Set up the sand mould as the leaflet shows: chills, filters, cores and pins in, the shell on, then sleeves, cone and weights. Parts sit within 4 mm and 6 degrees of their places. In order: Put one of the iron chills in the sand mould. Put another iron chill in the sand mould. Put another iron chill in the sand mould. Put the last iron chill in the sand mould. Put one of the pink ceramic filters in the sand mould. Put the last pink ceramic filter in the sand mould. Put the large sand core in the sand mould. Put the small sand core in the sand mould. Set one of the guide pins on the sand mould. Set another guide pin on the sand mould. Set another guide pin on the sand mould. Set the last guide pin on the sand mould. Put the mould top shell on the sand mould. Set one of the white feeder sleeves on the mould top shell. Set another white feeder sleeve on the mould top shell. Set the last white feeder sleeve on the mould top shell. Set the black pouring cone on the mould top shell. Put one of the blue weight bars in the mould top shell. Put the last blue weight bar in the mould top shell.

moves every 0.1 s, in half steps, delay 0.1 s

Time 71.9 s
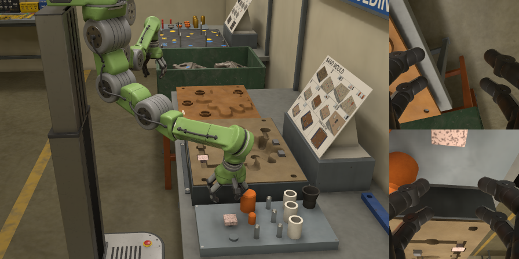C526 R527696533493593536402499482051t519467646i518533647m482533646r482467647e469634557 L448675775500600500403500524063t518539647i518461647m482461647r482539647e430634703

R512528454499516499500
R504532475499508499500
R499524493
R499510499
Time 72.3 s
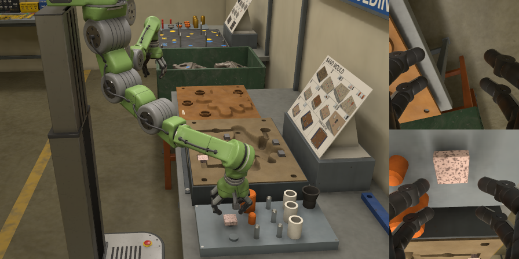C526 R530702524497593537400499493051t519467646i518533647m482533646r482467647e472634550 L448675774500600500403500524063t518539647i518461647m482461647r482539647e430634703

hold
hold
hold
hold
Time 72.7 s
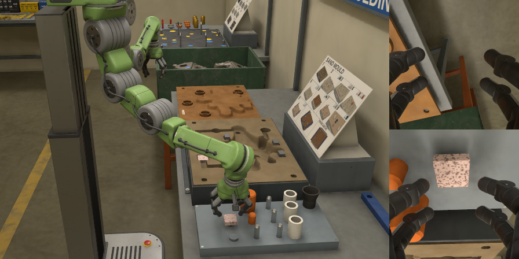C526 R530703524497593536400500493051t519467646i518533647m482533646r482467647e472635550 L448675775500600500403500524063t518539647i518461647m482461647r482539646e430634703

R499498501
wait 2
R498510504500498500500
R500520506500496500500
R500524503
R500520500
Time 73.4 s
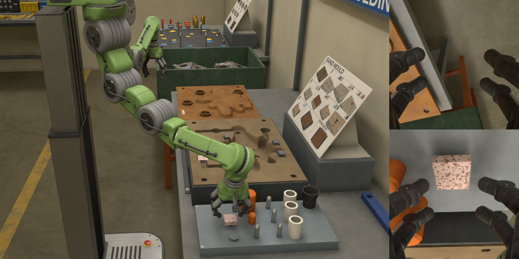C526 R530705525497593536400500492051t519467646i518533647m482533646r482467647e473636550 L448675775500600500403500524063t518539647i518461647m482461647r482539647e430634703

R497512500
hold
hold
R499498501
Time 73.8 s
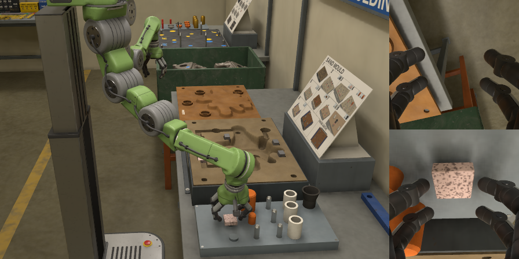C526 R530708525496593536400500491051t519467646i518533647m482533646r482467647e473636550 L448675774500600500403500524063t518539647i518461647m482461647r482539646e430634703

Rt500503500i500497500m500498501r500503500
Rt500508500i500492500m500492501r500508500
Rt500512500i500488500m500489500r500511500
Rt500502499i500496499m500496499r500504499
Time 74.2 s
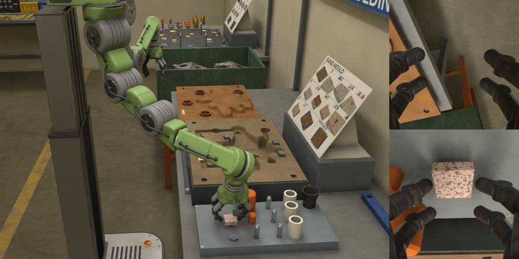C526 R530708525497593536400500491038t519474647i518527647m482527647r482474647e473636550 L448675775500600500403500524063t518539647i518461647m482461647r482539647e430634703

Rt500507498i500488497m500489497r500511497
Rt500514495i500479493m500482494r500518493
Rt500518494i500476491m500478492r500522492
Ri500477492m500485494r500515494
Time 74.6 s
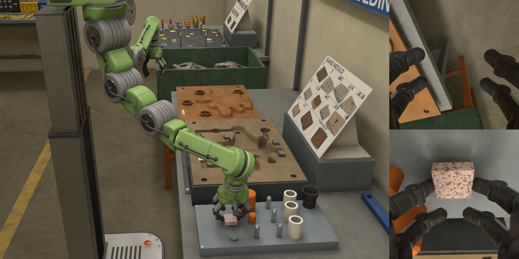C526 R530708525497593536400500491035t519475646i518525646m482510641r482491641e473636550 L448675775500600500403500524063t518539647i518461647m482461647r482539646e430634703

Rt500519494i500474491m500491497r500509497
hold
hold
R499466499
R500434503
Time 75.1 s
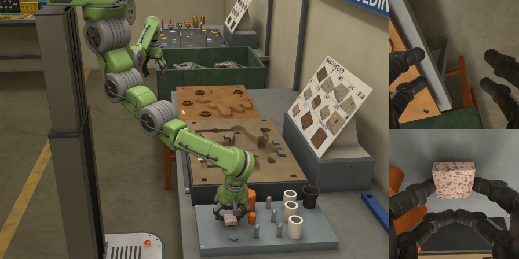C526 R530707525496593536400499491034t519475646i518525646m482507641r482494640e473636550 L448675775500600500403500524063t518539647i518461647m482461647r482539647e430634703

R505420523501504499500
R511426550501508499500
R521448579500518500500
R528474597501528501500
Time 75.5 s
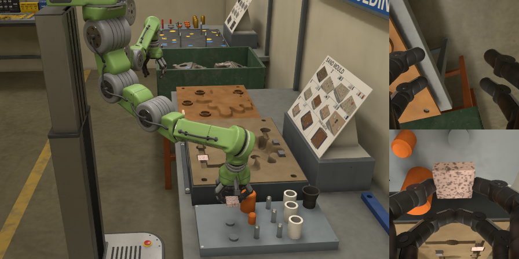C526 R533691534500593536400501498034t519475646i518525646m482507641r482494640e470635556 L448675774500600500403500524063t518539647i518461647m482461647r482539647e430634703

R530490606501534501500e480526552
R530494603501536501500
R528496600503538500500
R525498600501540499500
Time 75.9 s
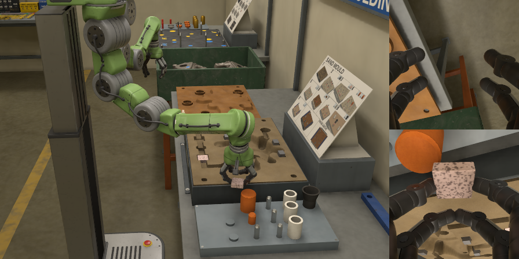C526 R539690553507594535402500520034t519475646i518525646m482507641r482494640e467639565 L448675775500600500403500524063t518539647i518461647m482461647r482539647e430634703

R525498600501540499500
R522498603501538499500
R519496603501538499500
R513496602501538499500
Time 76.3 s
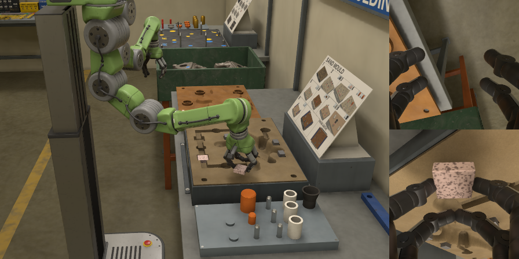C526 R545689577518594530413501550034t519475646i518525646m482507641r482494640e461647576 L448675775500600500403500524063t518539647i518461647m482461647r482539647e430634703

R506498604503540500500
R501496603501540499500
R489496603501538499500
R477496601501538499500
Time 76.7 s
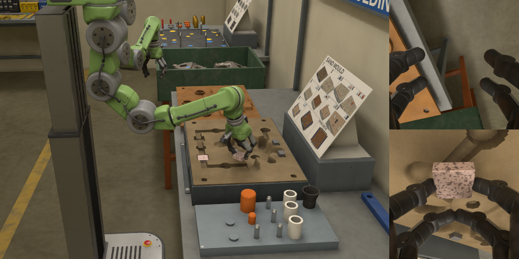C526 R547689596526593525428501570034t519475646i518525646m482507641r482494640e457649582 L448675775500600500403500524063t518539647i518461647m482461647r482539646e430634703

R460498595503538500500
R446498589503538500500
R436496584503540500500
R431496578500540500500
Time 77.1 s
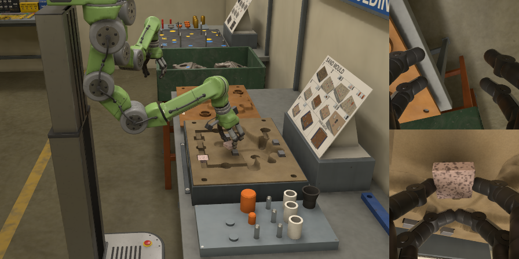C526 R538689616532593517450501587034t519475646i518525646m482507641r482494640e448652587 L448675775500600500403500524063t518539647i518461647m482461647r482539647e430634703

R428498575500538500500
R425498575501538501500
R425500575503536500500
R427504574503532500500
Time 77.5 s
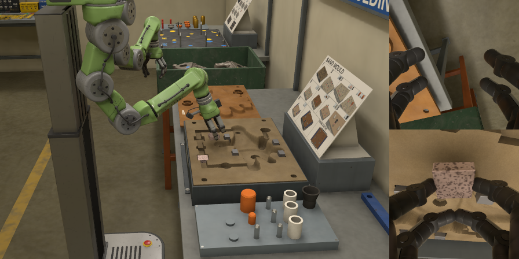C526 R523688632536593507477501597034t519475646i518525646m482507641r482494640e440654588 L448675775500600500403500524063t518539647i518461647m482461647r482539647e430634703

R435514566501524501500
R447522552501514501500
R466530531501506501500
R485532511
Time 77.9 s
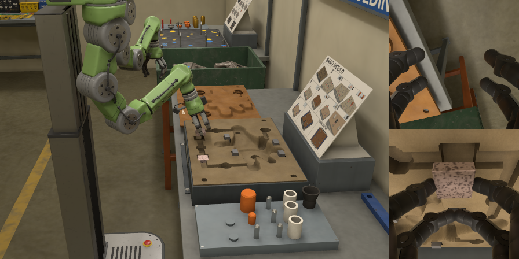C526 R510692646537593502492501600034t519475646i518525646m482507641r482494640e438655589 L448675775500600500403500524063t518539647i518461647m482461647r482539647e430634703

R496522501
hold
hold
hold
hold
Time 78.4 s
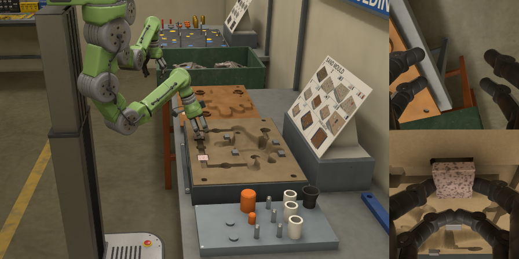C526 R510695646536593502492501600034t519475646i518525646m482507641r482494640e437655589 L448675775500600500403500524063t518539647i518461647m482461647r482539647e430634703

hold
R499498496
hold
hold
hold
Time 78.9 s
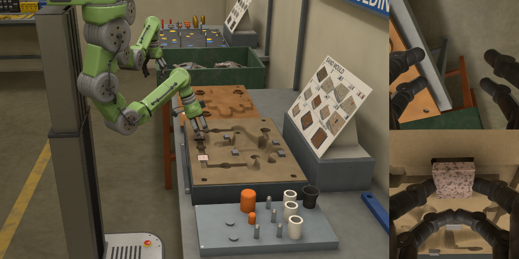C526 R510695646536593502492501600034t519475646i518525646m482507641r482494640e437655589 L448675775500600500403500524063t518539647i518461647m482461647r482539647e430634703

R500502497
R502504496501500499500
R502508496
R500510494
R499510496500500497500
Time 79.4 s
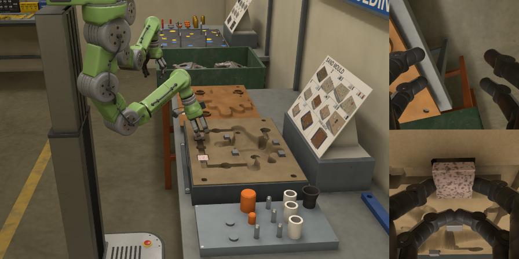C526 R510696646536593503492500600034t519475646i518525646m482507641r482494640e437655588 L448675775500600500403500524063t518539647i518461647m482461647r482539646e430634703

R499510499
R497512500
R499512499
hold
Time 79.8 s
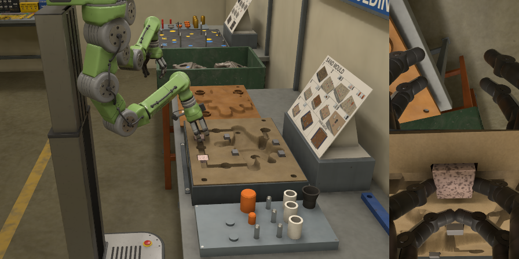C526 R510699646537593503492500600034t519476646i518526646m482507641r482494640e436656588 L448675775500600500403500524063t518539647i518461647m482461647r482539647e430634703

hold
hold
R497502497t500511497i500483495m500497499r500503499
R497504497t500502500i500497500m500499500r500501500
Rt500499500i500501500m500501500r500499500
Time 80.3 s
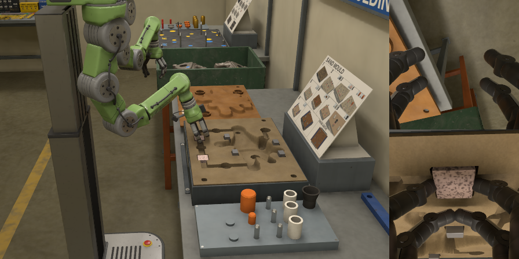C526 R511700646538593503492500600035t519475646i518526646m482507641r482494641e436656588 L448675775500600500403500524063t518539647i518461647m482461647r482539647e430634703

Rt500499500i500502500m500501500r500499500
Rt500499500i500502500m500502500r500498500
Rt500498499i500503500m500503500r500497500
R499498499t500499499i500501500m500504501r500496501
R502476496t500494500i500508500m500514503r500486503
